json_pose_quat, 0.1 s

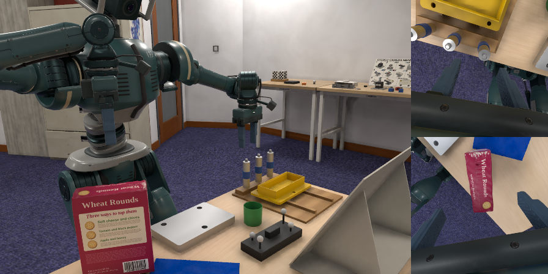R 353 -245 1074, 0 0 -100, 87 -49 0, 110. L 325 300 923, 0 0 -100, 0 -100 0, 55. Base. Camera 992 -625 1249, -66 70 -26, 73 68 -3
{"right": {"position": [0.353, -0.245, 1.074], "rotation": [0.000, -0.862, -0.506, 0.000], "gripper": 0.110}, "left": {"position": [0.325, 0.300, 0.923], "rotation": [0.002, -1.000, -0.002, -0.001], "gripper": 0.055}, "base": [0.000, 0.000, 0.000]}

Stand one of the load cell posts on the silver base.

{"right": {"position": [0.352, -0.248, 1.073], "rotation": [0.001, -0.879, -0.476, 0.000]}, "left": {"position": [0.325, 0.294, 0.917], "rotation": [0.001, -1.000, -0.001, -0.001]}}
